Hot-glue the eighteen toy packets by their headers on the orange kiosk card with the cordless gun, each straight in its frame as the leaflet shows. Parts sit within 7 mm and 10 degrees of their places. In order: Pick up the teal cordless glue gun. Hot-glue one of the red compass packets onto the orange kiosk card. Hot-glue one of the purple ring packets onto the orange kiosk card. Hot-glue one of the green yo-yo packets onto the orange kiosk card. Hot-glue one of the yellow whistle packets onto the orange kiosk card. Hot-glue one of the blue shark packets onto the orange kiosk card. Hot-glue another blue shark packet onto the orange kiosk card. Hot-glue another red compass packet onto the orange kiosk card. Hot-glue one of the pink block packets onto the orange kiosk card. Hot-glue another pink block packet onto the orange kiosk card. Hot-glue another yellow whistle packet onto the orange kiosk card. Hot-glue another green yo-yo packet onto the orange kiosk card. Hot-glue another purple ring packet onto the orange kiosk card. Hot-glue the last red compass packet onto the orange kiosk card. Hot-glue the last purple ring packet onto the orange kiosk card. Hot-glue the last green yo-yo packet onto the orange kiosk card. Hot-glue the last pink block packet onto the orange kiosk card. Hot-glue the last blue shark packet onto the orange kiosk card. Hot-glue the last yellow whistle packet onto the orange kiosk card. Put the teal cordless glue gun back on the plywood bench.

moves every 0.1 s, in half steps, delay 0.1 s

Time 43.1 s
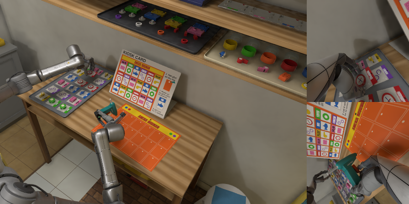C542 R452732475431497572531589534042t514526637i527602638m507565629r485564627e480751350 L414744581501600503471503404046t513482634i526419636m506419636r489456567e337715503

R569494436 L552500395498460501500
R567496437 L553500392498460501500
R565498438 L555498392498460501500
R567498437 L556496393498460501500e581514470
R568498434 L556496393496458502500e588510465
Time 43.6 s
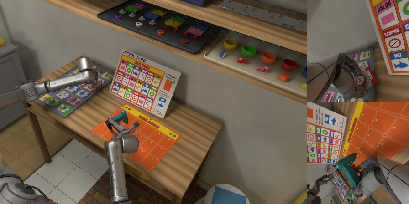C542 R469731459431496572531588535042t514526637i527602638m507565629r484564627e487745332 L427744555501600503507503400046t513482634i526419636m506419636r489456567e348724497

R566500435 L554496394498460501500e584496471
R553500446 L548496409498468501500e540440509
R540498460 L534496429499474503500e516400532
R531498469 L519498445497476504500e515390530
R531498469 L526500440496476500500e531402513
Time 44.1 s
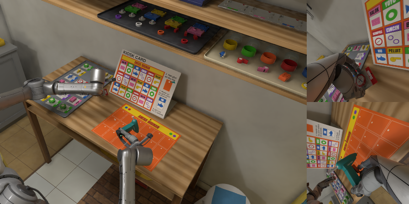C542 R483732445431496572531588535042t514526637i527602638m507565629r484564627e489740317 L439744533500600504535504407046t513482634i526419636m506419636r489456567e361716496

R535498467 L536496421496470500500e553394498
R531498469 L545494403497462499500e575392480
R517496480 L549490397498458501500e592404460
Re502496499 L549492397498458501500e596420447
Re502500504 L549494397497460499500e595436436
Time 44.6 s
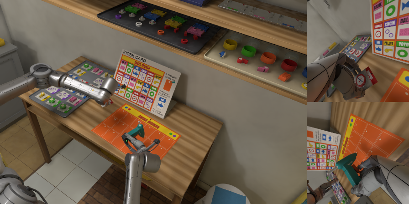C542 R490732438430496572531588535042t514526637i527602638m507565629r484564627e490738311 L449744511499600503562503421046t513481634i526419636m506419636r489456567e374691494

Re502502504 L546504401497460499500e590454430
L541528412497466499500e585472428
L533550432498474501500e570486431
L516558465498486501500e545502452
L504548489e529508472
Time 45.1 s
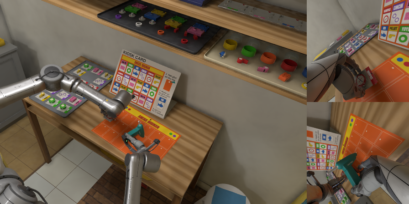C542 R490732438430496572531588535042t514526637i527602638m507565629r484564627e490737311 L459751489498600502582503442046t513481634i526419636m506419636r489456567e394680478

L496530500499498498500e510508488
hold
hold
hold
L497498499
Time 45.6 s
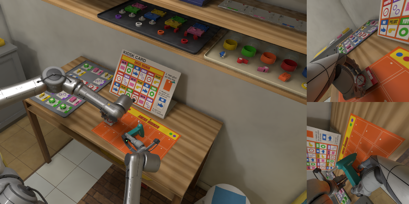C542 R490732438430496572531588535042t514526637i527602638m507565629r484564627e490737311 L460756489498600502582502443046t513481634i526419636m506419636r489456567e397681475

hold
L496500500
R496496500 L494500501
hold
R496498502
R496498502
hold
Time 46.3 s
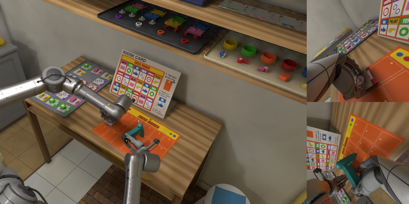C542 R490732439431496572531588535042t514526637i527602638m507565629r484564627e490737311 L459757489498600502582502443046t513481634i526419636m506419636r489456567e397681475

L496500500
L491506500e503500496
L491512500498502501500e504498494
L493512499e509500491
L496508500500500500500e512496487
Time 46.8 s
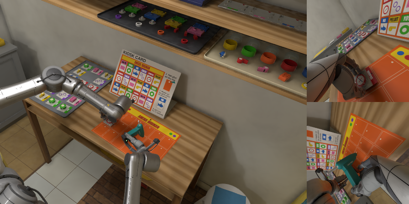C542 R490732439430496572531588535042t514526637i527602638m507565629r484564627e490737311 L458759489498600501582502443046t513481634i526419636m506419636r489456567e397680475

L497506499e510498488
Le508496489
hold
hold
L496500500t500498500m500502499
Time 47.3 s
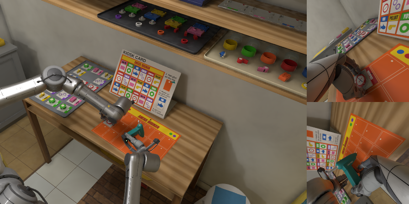C542 R490732439430496572531588535042t514526637i527602638m507565629r484564627e490737311 L458760489498600501582502443046t513482634i526419636m506419636r489456567e398678474

Lt500499500i500501500m500501500e505500493
L497500499t500501500i500499500m500499500e512496487
Le512492485
L499498498t500501500i500498500m500498500
R495498503 L499494498m500498500
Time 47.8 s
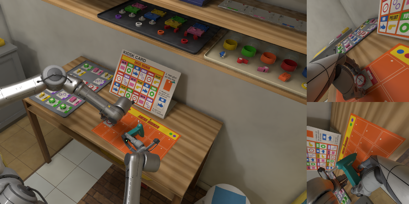C542 R490732439430496572531588535042t514526637i527602638m507565629r484564627e490737311 L458760489498600501582502443048t513483634i526418636m506419635r489456567e399676473

R481498516 L499480498t499503500i500497500m500496500
R466496531 L496462500i500497500e504470491
R450496548 L492438506500504500500t500501500i500496500m500497500r500500501e498448492
R441496557 L489424514500508500500i500498500m500499500r500500502e488442499
R435498562 L477434534500520500500t500499500r500500503e470448520
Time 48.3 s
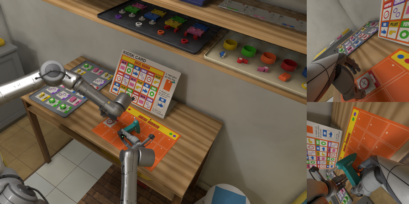C542 R483732446430496572531588535042t514526637i527602638m507565629r484564627e490739316 L458752490498600501581502441055t513485634i526414636m507414635r489456568e399669472

R432498566 L463454555500530500500e452456538
R430498566 L454478568500536500500e441468548
R432498566 L453490571500538500500r500500501
R437504561 L455498570500540500500
R443512556 L457502571500538500500e434504551
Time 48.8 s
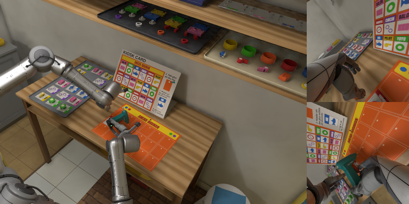C542 R467732463430496572531588535042t514526637i527602638m507565629r484564627e488744333 L449744505498600502561502421054t513484634i526414636m507414635r489456571e386657481

R461524538 L461502573500538500500
R479532517 L463500577500538500500
R495526503 L464498579501538497500
L467496582501538497500
R497498499 L467496586501538497500e441504530
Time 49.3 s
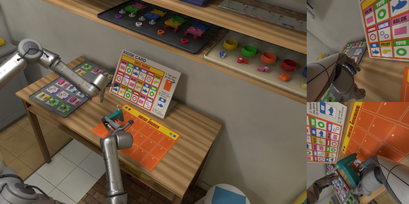C542 R461739470430496572531588535042t514526637i527602638m507565629r484564627e483749341 L441744525499600502531502405054t513484634i526414636m507414635r489456571e369657493

L469498590500538500500
L470498591502538499500
L470498591501538497500
L470498591501538497500
L472496595501538497500e459520516
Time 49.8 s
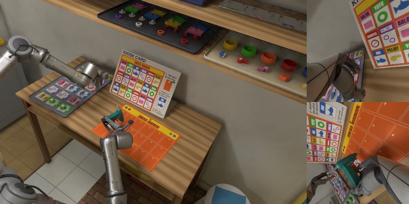C542 R461739470430496572531588535042t514526637i527602638m507565629r484564627e483749341 L434744548499600502498502400054t513484634i526414636m507414635r489456571e353659500

L477496597501538497500e472522512
L481496599501538497500e483530511
L483498600501538497500e496538509
L482504598503536496500e508544507
L486514579503528496500e518550504
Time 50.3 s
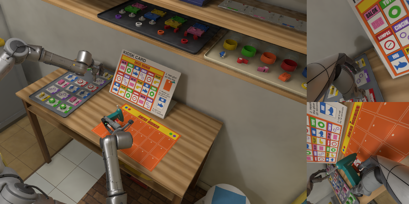C542 R460738470431497572531588535042t514526637i527602638m507565629r484564627e483749341 L429744573500600501464501407054t513484634i526414636m507414635r489456571e346664504

L490522552503518496500
L497518524502508499500
L499504507502502499500
hold
hold
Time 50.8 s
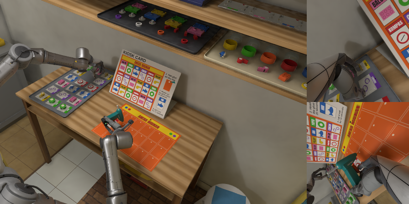C542 R460739470430496572531588535042t514526637i527602638m507565629r484564627e483749341 L428748583501600502453502412054t513484634i526414636m507414635r489456571e348672504

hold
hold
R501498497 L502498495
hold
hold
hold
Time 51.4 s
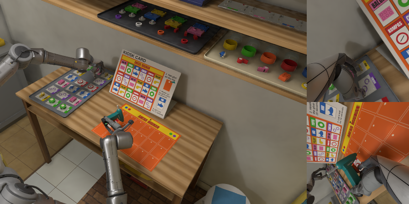C542 R461739470430496572531588535042t514526637i527602638m507565629r484564627e483749341 L428748583501600502454502411054t513484634i526414636m507414635r489456571e348672504

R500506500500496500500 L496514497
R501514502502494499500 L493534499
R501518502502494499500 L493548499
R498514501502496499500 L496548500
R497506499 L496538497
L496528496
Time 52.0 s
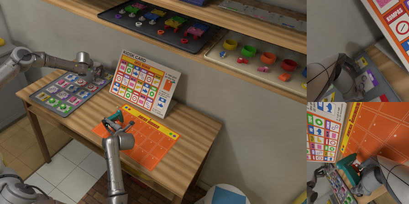C542 R461742471428496569530588536042t514526637i527602638m507565629r484564627e483750341 L428757583501600502454502411054t513484634i526414636m507414635r489456571e349677505

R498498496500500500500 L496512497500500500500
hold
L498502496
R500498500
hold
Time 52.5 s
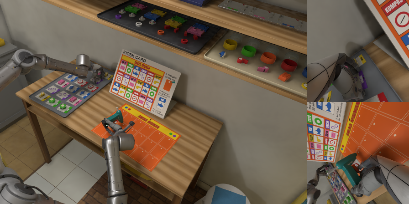C542 R461742470428496569530588536042t514526637i527602638m507565629r484564627e483750341 L427760583501600502454502411054t513484634i526414636m507414635r489456571e350680505

hold
R501484497 L498484496
R501472497 L500464496e505480497
R501474497 L503438496
R498486496 L507424492502502499500
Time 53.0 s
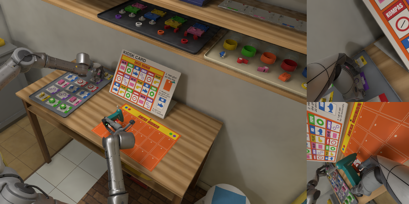C542 R461739471428496569530588536042t514526637i527602638m507565629r484564627e484749341 L427756583501600502454502411054t513484634i526414636m507414635r489456571e349678505

L522432482500508500500
L541452475500512500500
L540490477500510500500
L526518485500506500500
L509522491
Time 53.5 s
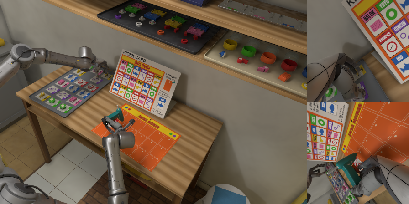C542 R461739470428496569530588536042t514526637i527602638m507565629r484564627e484748341 L435746580501600502448502415054t513484634i526414636m507414635r489456571e351671504

hold
L498498496
hold
hold
R499508498 L501516493500502500500
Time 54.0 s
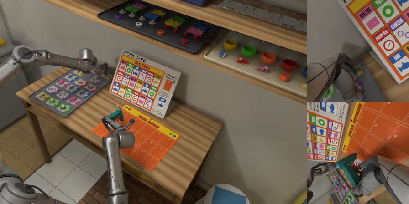C542 R461739470428496569530588536042t514526637i527602638m507565629r484564627e484748341 L436748579501600502447502415054t513484634i526414636m507414635r489456571e352673504

R497516499 L504536489e519524497
R497518499502498499500 L505548488
R499514498 L504544491
R501508497 L501538493500502500500
L498530496
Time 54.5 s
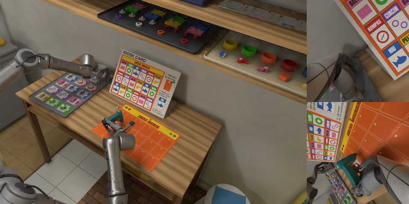C542 R461742470427496568529588537042t514526637i527602638m507565629r484564627e483749340 L437758578501600501446502416054t513484634i526414636m507414635r489456571e354678503

L499514498
L498504496
Lt500499500
hold
R497494499 L498500496
R497482499 L498480496
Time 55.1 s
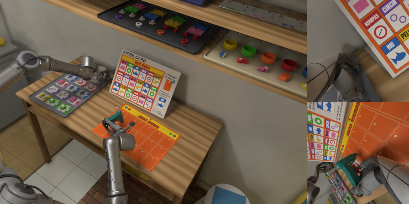C542 R461743470427496568529588537042t514526637i527602638m507565629r484564627e483749340 L437760578501600501446502416054t513484634i526414636m507414635r489456571e355681503

R497470499 L496454497502500499500
R498474496 L486424503e487458500
L471412510e480454501
R498496496500500500500 L446430525500498500500e469468505
L426466540e462490505
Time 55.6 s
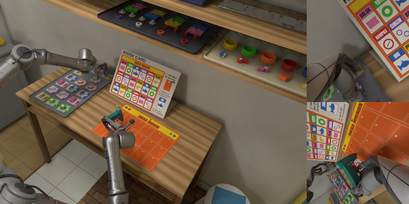C542 R461739470427496568529588537042t514526637i527602638m507565629r484564627e484748341 L434746580502600502446503416053t513484634i526414636m507414635r489456571e351672504

L431504537500498500500
L452526524500498500500
L478522509
hold
hold
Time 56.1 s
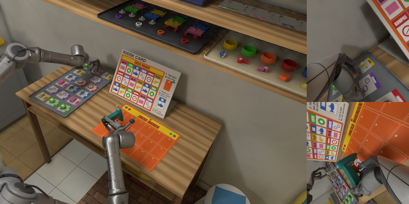C542 R461739470427496568529588537042t514526637i527602638m507565629r484564627e484748341 L421748587502600502447502415053t513484634i526414636m507414635r489456571e344672506

hold
R499496498
hold
hold
R499496498
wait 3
R499508498 L496516497
R500518500 L495536498
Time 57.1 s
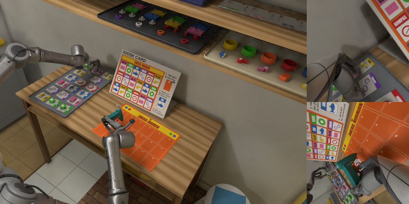C542 R461738470427496568529588537042t514526637i527602638m507565629r484564627e484748341 L422748587501600502447502415053t513484634i526414636m507414635r489456571e344673506

R500520500500502500500 L496550500
R502514499 L496550502
L499540498
R499502498 L500530496
L498514496
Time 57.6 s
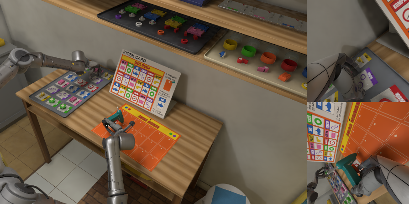C542 R461742471428496569529588536042t514526637i527602638m507565629r484564627e483750341 L421759588501600502447502415053t513484634i526414636m507414635r489456571e345680506

hold
hold
hold
hold
Rt504519496i498509498
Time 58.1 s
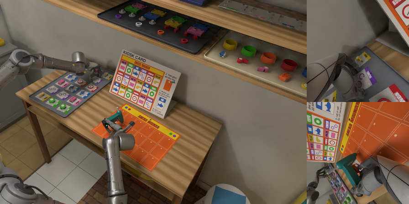C542 R461743471428496569529588536042t514526637i527602638m507565629r484564627e483750341 L421760588501600501447502415053t513483634i526414636m507414635r489456571e346681506

Rt506530491i499501499 Lt500501501
Rt507536489i500479502
Rt508541488i503479503
Ri502479501 Lt500502500
Rt508540489i501479499
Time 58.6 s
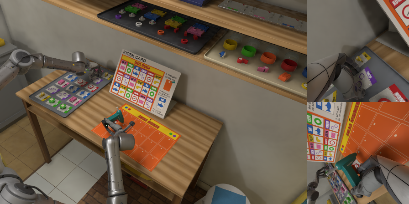C542 R461743471428496569529588536035t514524637i528586640m507564628r485563626e483750341 L421760588501600501447502415053t513483634i526414636m507414635r489456571e346681506

Ri501479498
Ri499479497
Rt508541489i497480497m498488493
hold
Lt500502500
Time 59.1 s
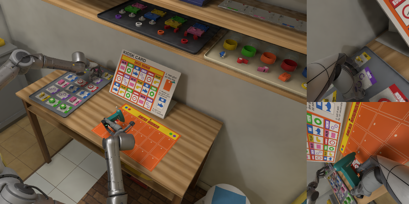C542 R461743471428496569529588536031t514522637i531576640m507561627r485562626e483750341 L421760588501600501447502415053t513484634i526414636m507414635r489456571e346681506

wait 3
L498506496t500498501i500504500m500504500
L498508496t501496501i500506500m500505500
Lt501496500m500505500
L499510498t501495500i500506500m500505500
L500508500t500498500i500502500m500501500
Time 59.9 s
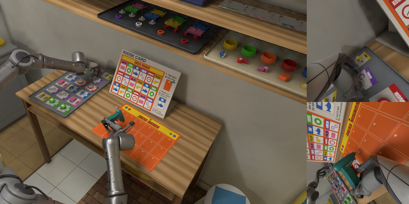C542 R461743471428496569529588536031t514522637i531576640m506561627r485562626e483750341 L421760587501600501447502415047t513483634i526419636m506419635r489456571e346681506

L499504498t500496499i500502499r500500499
L499494498r500500498
L499480498t501495499m500502499r500500497
L499456498i500502500e504476498
L498436496
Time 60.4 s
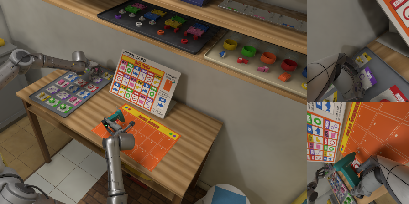C542 R461743471428496569529588536031t514522637i531576640m506561627r485562626e483750341 L421758588501600501447502415046t513482634i526420635m507419635r489456569e346681506

L498430496
L498440496
L499464498
L499484498
L498496496
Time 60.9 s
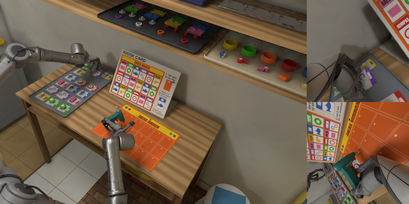C542 R461743471428496569529588536031t514522637i531576640m506561627r485562626e483750341 L421745588502600502447502415046t513482634i526420636m507419635r489456568e344673506

hold
Rt505525495i501506500
Rt506535491i501508500
Rt508542489i498519499
Rt508543488i495521498
Rt508543487i494521496
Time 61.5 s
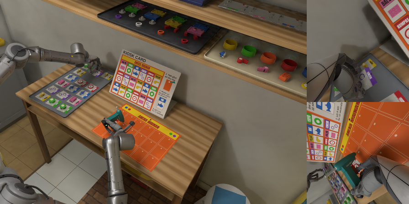C542 R461743471428496569529588536036t514523637i531588640m506562627r485563626e483750341 L421745588501600502447502415046t513482634i526420636m507419635r489456568e344672506

Rt508543486i493520494
Rt508543485i500510497m500485492
Rt508543485i503498501
hold
hold
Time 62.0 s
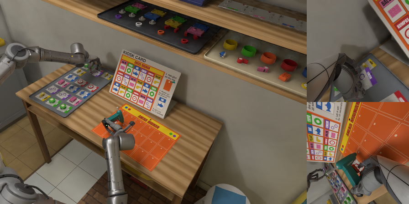C542 R461743471428496569529588536047t514526637i526612635m508565629r485564627e483750341 L421745588501600502447502415046t513482634i526420636m507419635r489456568e344672506

hold
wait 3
R500498496
hold
hold
hold
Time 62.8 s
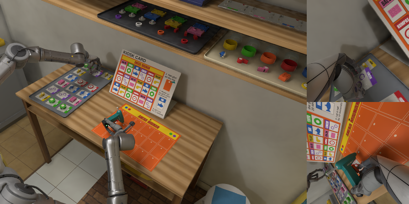C542 R461743471428496569529588536044t514526637i528606637m508565629r485564627e483750341 L421745588501600502447502415046t513482634i526420636m507419635r489456568e344672506

R499474498 L503490479500494500500
R503452496 L510486457500486500500
R522442482 L517486431500478500500
R544452467 L524492410500472500500e503458492
R564470454 L531498397500466500500
